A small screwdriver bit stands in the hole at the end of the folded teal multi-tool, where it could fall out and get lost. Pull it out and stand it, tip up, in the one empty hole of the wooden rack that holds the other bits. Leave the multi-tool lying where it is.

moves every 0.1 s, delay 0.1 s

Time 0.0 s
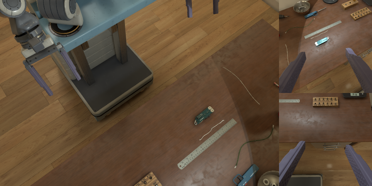C566 R446649322533583456416505447080e433561414 L554643384513568428402496479080e491560461

hold
R505504497500498500500
R513510491499495499500
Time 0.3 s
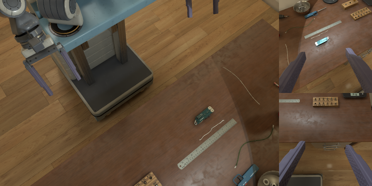C566 R446649322533583456416505447080e433561414 L554643384513568428402496479080e491560461

R525519486499491498500
R538526484498488497500
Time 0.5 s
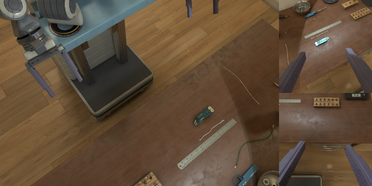C566 R447650321534583456416505445080e432560412 L554643385513568428402496479080e491560461

R549531485497485496500
R558534487497483495500
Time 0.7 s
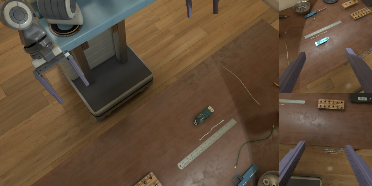C566 R453654318539582458421506439080e431559406 L554643384513568428402496479080e491560461

R563536490496481495500
R566536493496481495493
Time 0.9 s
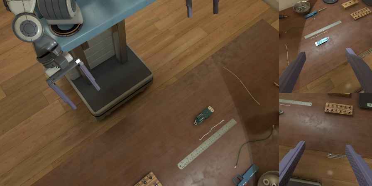C566 R460658316543581460425507434080e431559397 L554643384513568428402496479080e491560461

R567536495496480495500
R567535497496481495485
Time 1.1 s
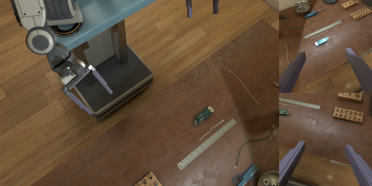C566 R473665314551578464435508425080e432560387 L554643384513568428402496479080e491560461

R568535498496480495500
R568535500496481494476
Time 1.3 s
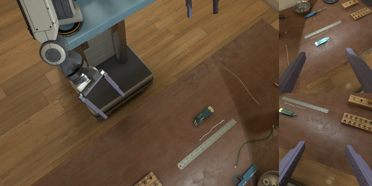C566 R480669314555577467441508420080e435562377 L554643384513568428402496479080e491560461

R568536501496480494500
R568536502496480494492
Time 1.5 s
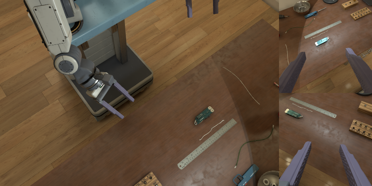C566 R493676314561574473452508413056e440565369 L554643384513568428402496479080e491560461

R568536502496480494500
R568536503496481494491
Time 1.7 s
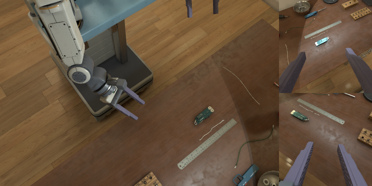C566 R501681314565573477459507409048e446570360 L554643384513568428402496479080e491560461

R567537504497481494500
R566538505497481495492
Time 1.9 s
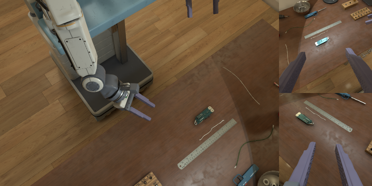C566 R511686314569571483469507405039e453575354 L554643384513568428402496479080e491560461

R566538506496480495500
R565539507496480495500
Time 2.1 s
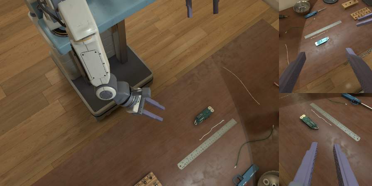C566 R524694315573568490482506402031e460582349 L554643384513568428402496479080e491560461

R564541507496480494500
R562543507497480494500
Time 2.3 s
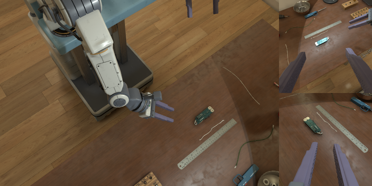C566 R534700316575566497492504400031e466589345 L554643384513568428402496479080e491560461

R558544507497483495500
R554545507498487496500
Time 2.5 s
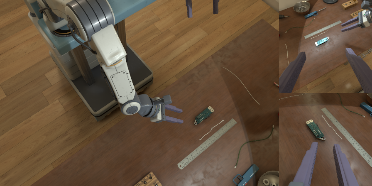C566 R543706316577564504503502400031e473598342 L554643384513568428402496479080e491560461

R546542506498492497500
R537538505
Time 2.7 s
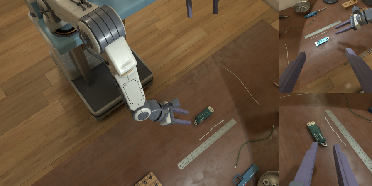C566 R552713318577563509510501401031e478607340 L554643384513568428402496479080e491560461

R526529503499498499500
R517521502
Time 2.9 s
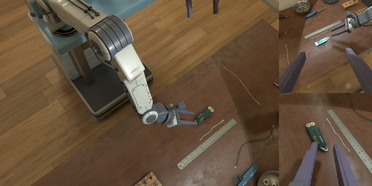C566 R557719318578562510512500401031e482615339 L554643384513568428402496479080e491560461

R509512501
hold
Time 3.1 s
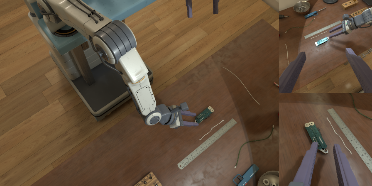C566 R560722319578562510513500401031e485619339 L554643384513568428402496479080e491560461

R502502499
hold
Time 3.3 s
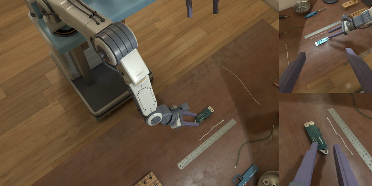C566 R560723319578562510513500401031e485620339 L554643384513568428402496479080e491560461

hold
hold
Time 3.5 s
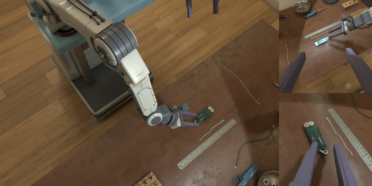C566 R561723318578562510513500401031e485621339 L554643384513568428402496479080e491560461

R500501500500500500492
R502505500
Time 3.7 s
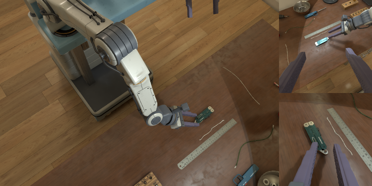C566 R561723318578562510513500401030e485621339 L554643384513568428402496479080e491560461

R504510500500500500492
R506515499
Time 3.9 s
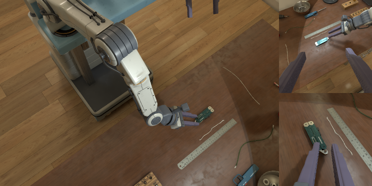C566 R561724318578562510513500401015e485621339 L554643384513568428402496479080e491560461

R507517499
R506516499
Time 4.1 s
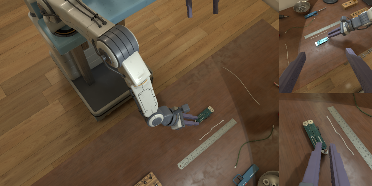C566 R562726318578562510513500401015e486623339 L554643384513568428402496479080e491560461

R505514500
R503510500
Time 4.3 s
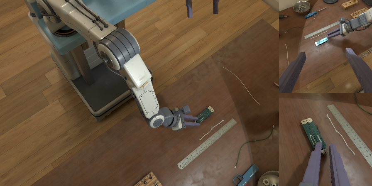C566 R563729318578562510513500401015e487626339 L554643384513568428402496479080e491560461

R502507500
hold
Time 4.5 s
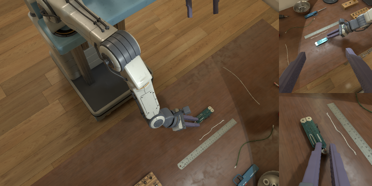C566 R563731318578562510513500401015e487628339 L554643384513568428402496479080e491560461

hold
hold
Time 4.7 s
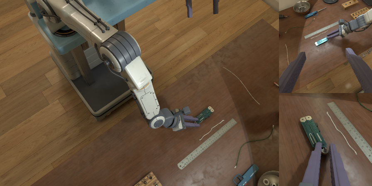C566 R564731318578562510513500401015e487629339 L554643384513568428402496479080e491560461

hold
R500500500500500500497
hold
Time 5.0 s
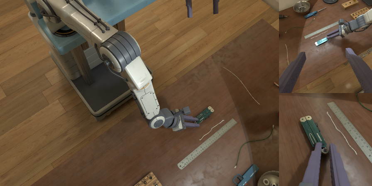C566 R564731318578562510513500401015e487629339 L554643384513568428402496479080e491560461

R500500500500500500497
hold
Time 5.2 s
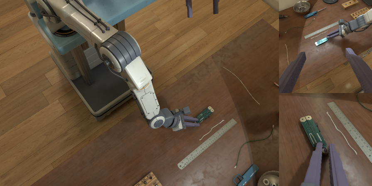C566 R564731318578562510513500401008e487629339 L554643384513568428402496479080e491560461

R500500500500500500497
hold
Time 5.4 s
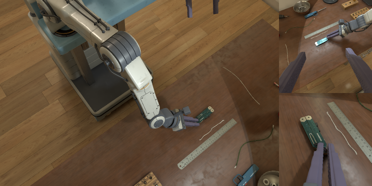C566 R564731318578562510513500401006e487629339 L554643384513568428402496479080e491560461

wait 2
R500499500
R500498500500500500508
R500495500
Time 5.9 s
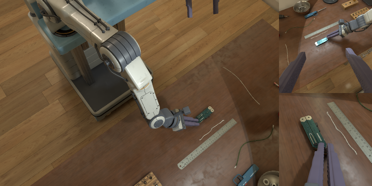C566 R564731318578562510513500401005e487629339 L554643384513568428402496479080e491560461

R500493500
R500490500
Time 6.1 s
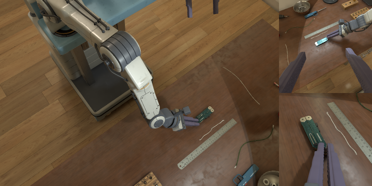C566 R564731318578562510513500401006e487629339 L554643384513568428402496479080e491560461

R500489500
R500489500
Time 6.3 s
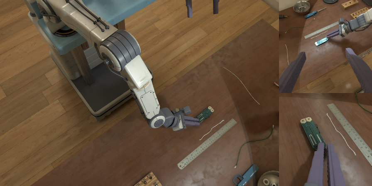C566 R564730318578562510513500401006e487628339 L554643384513568428402496479080e491560461

R500492500
hold
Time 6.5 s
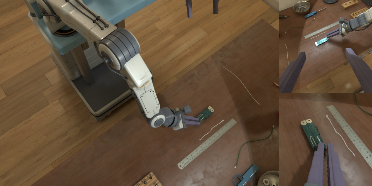C566 R564728318578562510513500401006e487626339 L554643384513568428402496479080e491560461

hold
hold
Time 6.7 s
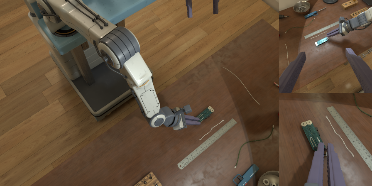C566 R564727318578562510513500401006e487625339 L554643384513568428402496479080e491560461

hold
R495493494500503500490
R489487487500507500500
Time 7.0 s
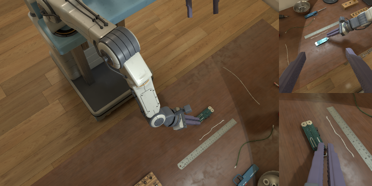C566 R564727318578562510513500401006e487625339 L554643384513568428402496479080e491560461

R480480476500512500500
R472478466500516500500
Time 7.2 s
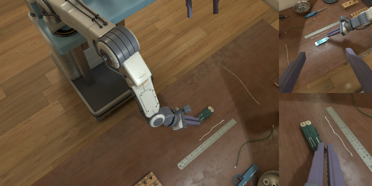C566 R562726317578562508511500401005e486623339 L554643384513568428402496479080e491560461

R464479456500519500500
R458481449500521500500
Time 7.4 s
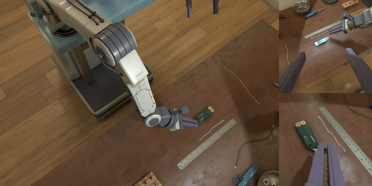C566 R559722312579562502503500400005e484619338 L554643384513568428402496479080e491560461

R454485444500523501500
R451488442500524502500
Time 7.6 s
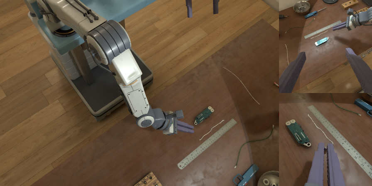C566 R553719305578562494492500400005e480616337 L554643384513568428402496479080e491560461

R450492442501524504500
R448496442502524507500
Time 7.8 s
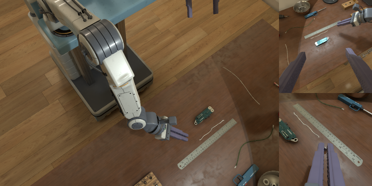C566 R547717299577562487483500401005e476613335 L554643384513568428402496479080e491560461

R448499442503524509500
R448502443504524510500
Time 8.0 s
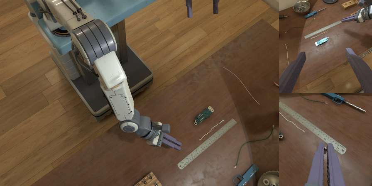C566 R538716287573564475468500405005e472611333 L554643384513568428402496479080e491560461

R450506446505522509500
R453510450505520508500
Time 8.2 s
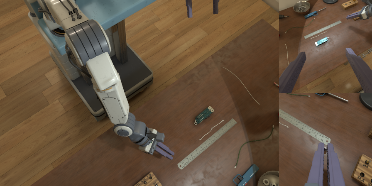C566 R532716281567567470459500409005e469610332 L554643384513568428402496479080e491560461

R460514458504514507500
R469515467503509506500
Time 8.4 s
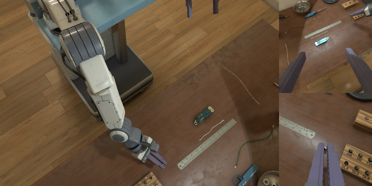C566 R522718271559572463446501416005e466610330 L554643384513568428402496479080e491560461

R479513478502504505500
R488510487
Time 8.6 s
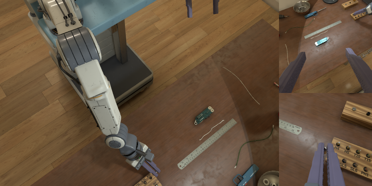C566 R518719266555574462442501419005e464612328 L554643384513568428402496479080e491560461

R494506493
hold
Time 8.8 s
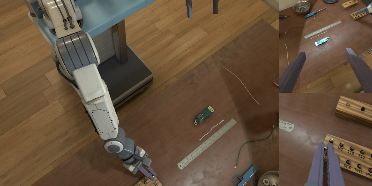C566 R514722262552576461440500420005e463614327 L554643384513568428402496479080e491560461

hold
R500500500
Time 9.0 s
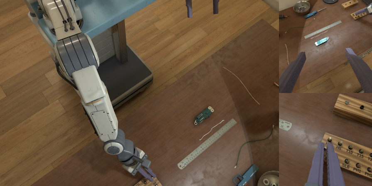C566 R513722262551577461440500420005e463615326 L554643384513568428402496479080e491560461

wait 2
R500504500
R500507500
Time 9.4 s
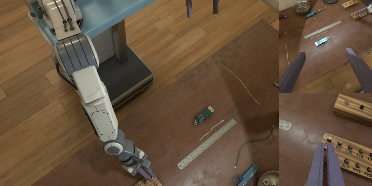C566 R513723261551577461440500420005e463615326 L554643384513568428402496479080e491560461

R500510500
R500510500
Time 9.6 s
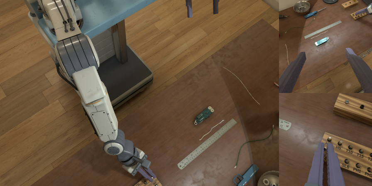C566 R513723261551577461440500420005e463616326 L554643384513568428402496479080e491560461

R501508500
R501506500
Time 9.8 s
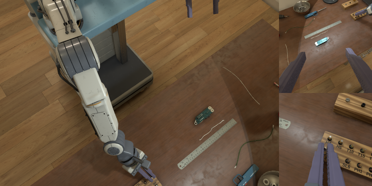C566 R513725261551577462440500420005e463617326 L554643384513568428402496479080e491560461

R501505500
R500504500
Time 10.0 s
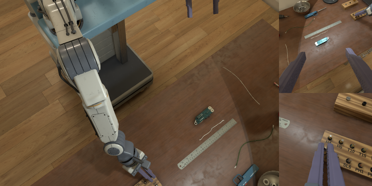C566 R513726261551577461440500420005e463618325 L554643384513568428402496479080e491560461

R500503500
R501501499
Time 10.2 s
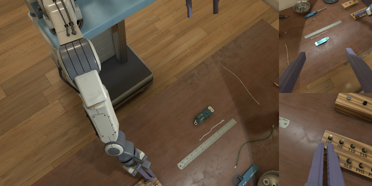C566 R514727261551577461440500420005e463618325 L554643384513568428402496479080e491560461

R501501499
R501501499500500499500
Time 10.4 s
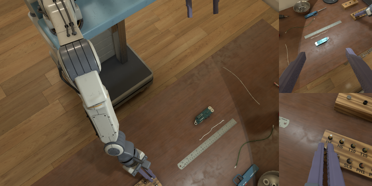C566 R514727261551577461440500420005e463619325 L554643384513568428402496479080e491560461

R501501501498500496500
R499501501496500493500
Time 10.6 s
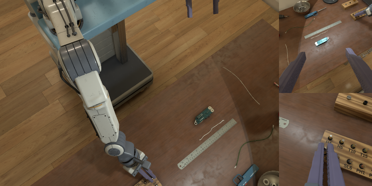C566 R514727261551577461440500420005e463619325 L554643384513568428402496479080e491560461

R499500501495500493500
hold
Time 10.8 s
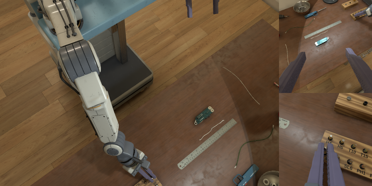C566 R514728261553575460440500420005e463620325 L554643384513568428402496479080e491560461

hold
hold
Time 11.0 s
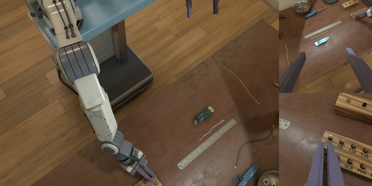C566 R514728261556572458440500420005e462620324 L554643384513568428402496479080e491560461

hold
hold
